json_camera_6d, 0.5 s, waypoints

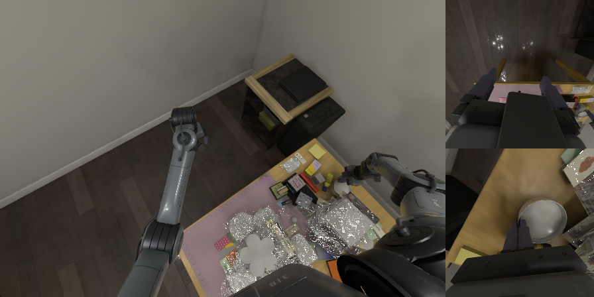R 657 174 960, 0 40 92, -11 91 -39, 5. L -124 -18 752, 0 39 92, 91 -37 16, 94. Base. Camera 994, 0 -39 -92
{"right": {"position": [0.657, 0.174, 0.960], "rotation": [0.994, 0.100, -0.039, -0.107, 0.913, -0.394], "gripper": 0.005}, "left": {"position": [-0.124, -0.018, 0.752], "rotation": [-0.404, -0.844, 0.352, 0.915, -0.373, 0.156], "gripper": 0.094}, "base": [0.000, 0.000, 0.000]}

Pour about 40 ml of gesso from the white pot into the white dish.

{"right": {"position": [0.672, 0.147, 0.934], "rotation": [0.994, 0.099, -0.040, -0.106, 0.919, -0.380], "gripper": 0.000}, "left": {"position": [-0.124, -0.018, 0.752], "rotation": [-0.404, -0.844, 0.352, 0.915, -0.373, 0.156], "gripper": 0.094}, "base": [0.000, 0.000, 0.000]}
